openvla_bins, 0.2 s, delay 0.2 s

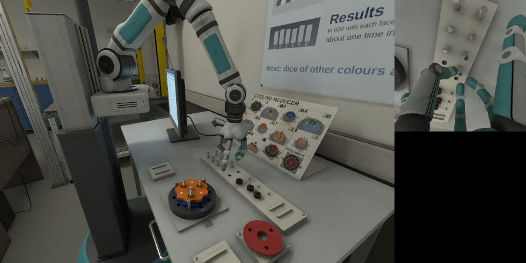R 145 98 728, 3 93 37, 99 3 -15, 26, tips 0 -21 147, 110 -36 132, 13 17 147, -12 17 147, -110 -36 132. Base. Camera 436, -3 -93 -37

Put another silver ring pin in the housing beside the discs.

128 129 128 128 128 128 43 128 128 128 128 128 128 128 128 128 128 128 128 128 128 128 128 128 128
